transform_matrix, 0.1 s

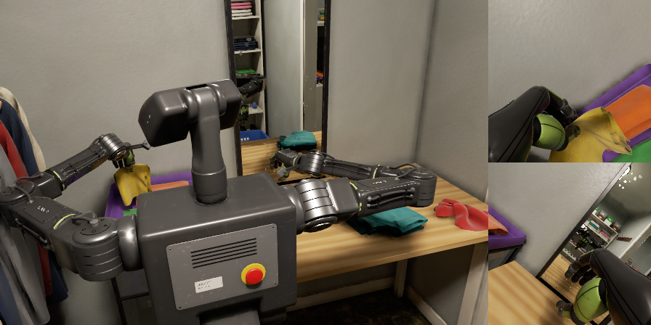R 532 -317 1013, 56 11 -82, 80 15 58, 39, tips 15 20 124, 21 74 125, 4 74 125, -13 75 121, -27 76 109. L 669 185 1068, 37 -3 -93, -93 7 -37, 0, tips 18 -39 124, 25 -54 125, 4 -51 126, -12 -44 121, -27 -49 109. Base. Camera -605 88 1580, 89 -22 -40, -27 -96 -6
right matrix: -0.189 0.804 0.564 0.532 0.982 0.152 0.112 -0.317 0.004 0.575 -0.818 1.013; gripper: 0.039; thumb: 0.015 0.020 0.124; index: 0.021 0.074 0.125; middle: 0.004 0.074 0.125; ring: -0.013 0.075 0.121; little: -0.027 0.076 0.109
left matrix: -0.072 -0.925 0.373 0.669 -0.997 0.067 -0.027 0.185 0.000 -0.374 -0.928 1.068; gripper: 0.000; thumb: 0.018 -0.039 0.124; index: 0.025 -0.054 0.125; middle: 0.004 -0.051 0.126; ring: -0.012 -0.044 0.121; little: -0.027 -0.049 0.109
base: 0.000 0.000 0.000

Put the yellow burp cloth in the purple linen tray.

right matrix: -0.189 0.804 0.564 0.532 0.982 0.152 0.112 -0.317 0.005 0.575 -0.818 1.013; thumb: 0.015 0.019 0.124; index: 0.021 0.073 0.125
left matrix: -0.070 -0.962 0.263 0.672 -0.998 0.067 -0.021 0.183 0.003 -0.264 -0.964 1.066; gripper: 0.001; thumb: 0.020 -0.072 0.107; index: 0.019 -0.037 0.117; middle: 0.005 -0.039 0.120; ring: -0.012 -0.044 0.120
